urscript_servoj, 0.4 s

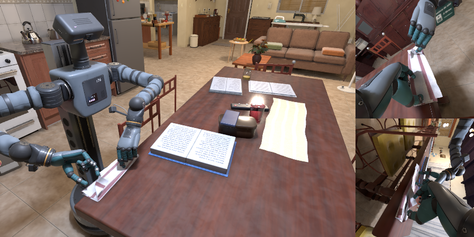R joints 80 107 -98 121 147 -26 -141, 398 -307 32, 83 -2 -56, 3 100 1, 22, tips 15 22 124, 15 73 125, 6 44 74, -10 41 63, -22 39 59. L joints 87 5 -87 81 84 -54 2, 431 -160 17, 1 -1 -100, -28 96 -1, 32, tips 15 -14 124, 15 -79 125, 6 -44 75, -10 -40 66, -22 -39 60. Torso joints 559. Camera 906 -600 568, -42 75 -50, 87 50 1
servoj([1.3976, 1.8747, -1.7059, 2.1168, 2.5695, -0.4587, -2.4578]) # right
rq_move(197) # right
set_thumb([0.015, 0.022, 0.124]) # right
set_index([0.015, 0.073, 0.125]) # right
set_middle([0.006, 0.044, 0.074]) # right
set_ring([-0.010, 0.041, 0.063]) # right
set_little([-0.022, 0.039, 0.059]) # right
servoj([1.5133, 0.0937, -1.5229, 1.4195, 1.4747, -0.9458, 0.0410]) # left
rq_move(169) # left
set_thumb([0.015, -0.014, 0.124]) # left
set_index([0.015, -0.079, 0.125]) # left
set_middle([0.006, -0.044, 0.075]) # left
set_ring([-0.010, -0.040, 0.066]) # left
set_little([-0.022, -0.039, 0.060]) # left
set_torso([0.559])

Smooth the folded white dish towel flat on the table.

servoj([1.2950, 1.8878, -1.4607, 2.1216, 2.4256, -0.5956, -2.1334]) # right
rq_move(200) # right
set_index([0.015, 0.072, 0.126]) # right
set_ring([-0.010, 0.041, 0.066]) # right
set_little([-0.021, 0.039, 0.058]) # right
servoj([1.5125, 0.0945, -1.5231, 1.4208, 1.4737, -0.9444, 0.0420]) # left
rq_move(170) # left
set_ring([-0.009, -0.040, 0.066]) # left
set_little([-0.021, -0.039, 0.060]) # left
